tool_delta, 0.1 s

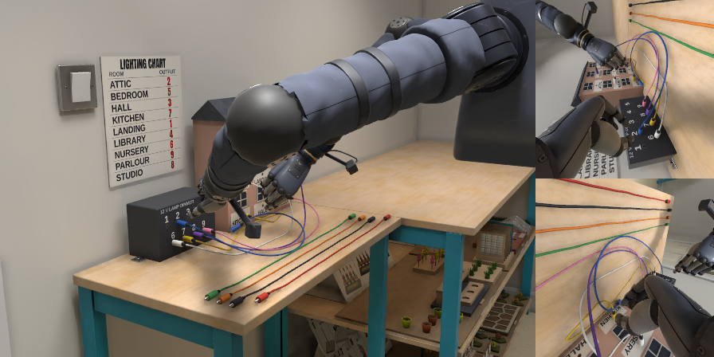R 4 344 1334, -55 65 53, -36 39 -85, 7, tips 15 31 124, 15 63 125, 6 44 74, -10 40 66, -21 39 59. L -144 307 1128, -68 55 49, -51 13 -85, 6, tips 15 -32 124, 16 -62 126, 7 -43 75, -10 -40 66, -21 -39 59. Base. Camera 1199, 0 21 98, 100 1 0

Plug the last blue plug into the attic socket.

R506496515501500498501t500500500i500500500m500500500r500501500l500500500 L500503497500502499499t500500500i500500500m500500500r500500500l500500500 B500500500
